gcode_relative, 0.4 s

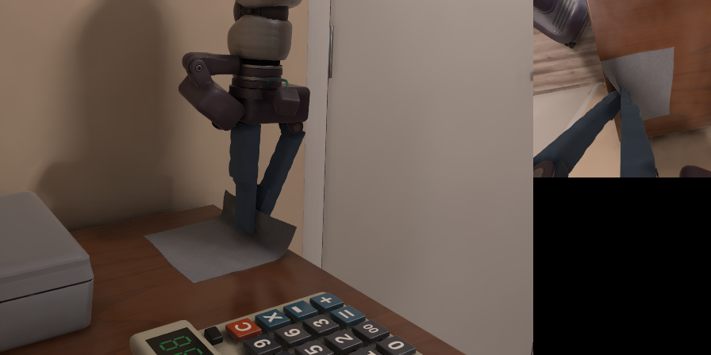R 676 -73 29, 5 5 -100, 70 71 7, 1. Camera 492 660 313, 20 -94 -28, -98 -21 0

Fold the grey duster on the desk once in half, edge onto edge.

G91 G1 X8.7 Y9.2 Z7.3 A-9.7 B9.6 C-0.6 S0.0
